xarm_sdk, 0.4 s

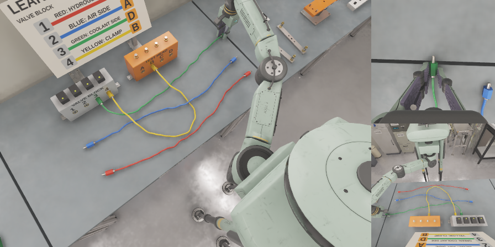R 767 -420 18, 0 0 -100, -100 -1 0, 17. Base. Camera 313 264 902, 22 -26 -94, -63 -78 7
arm.set_servo_cartesian([767.0, -419.7, 18.0, 180.0, 0.1, -89.3])
arm.set_gripper_position(121)
base.move(0.0, 0.0, 0.0)

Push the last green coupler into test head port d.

arm.set_servo_cartesian([765.8, -407.7, 40.9, 180.0, 0.1, -86.8])
arm.set_gripper_position(0)
